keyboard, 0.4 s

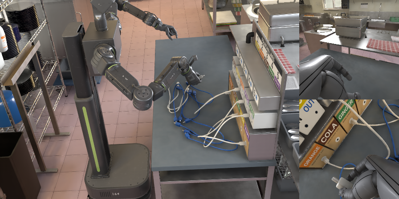R 188 994 1676, 41 46 79, 32 74 -59, 5, tips 13 26 104, 13 50 106, 6 38 53, -8 36 47, -18 35 43. L 76 950 2144, 41 76 -50, -78 0 -63, 17, tips 13 -19 104, 13 -60 105, 5 -37 62, -8 -34 56, -18 -33 50. Base. Camera 1178, -5 55 83, 100 9 0

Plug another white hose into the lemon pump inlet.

R> d49 r7 s30 i5 e13 j2 x5 thumb 0 2 -1 index 0 -2 -1
